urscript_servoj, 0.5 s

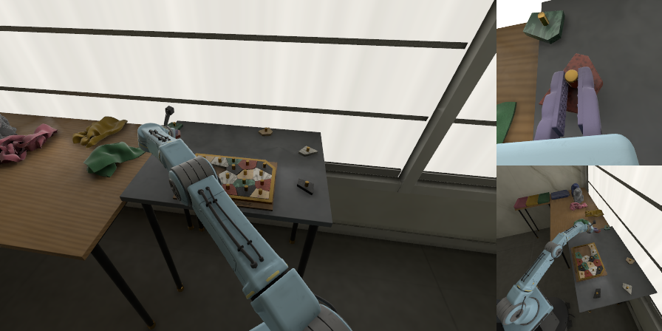R joints -10 73 -1 32 -79 48 -109, 917 30 910, 75 -49 -44, -55 -84 0, 12. Torso joints 449. Base. Head -27 40. Camera 16 146 1447, 68 -35 -64, -45 -89 0
servoj([-0.1802, 1.2772, -0.0251, 0.5574, -1.3760, 0.8378, -1.9100])
rq_move(213)
set_torso([0.449])
set_base([0.000, 0.000, 0.0000])
set_head([-0.4699, 0.6980])

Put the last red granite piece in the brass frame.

servoj([-0.3209, 1.0669, -0.2372, 0.9944, -1.3958, 1.2207, -1.6108])
rq_move(230)
set_base([0.000, 0.000, -0.0001])
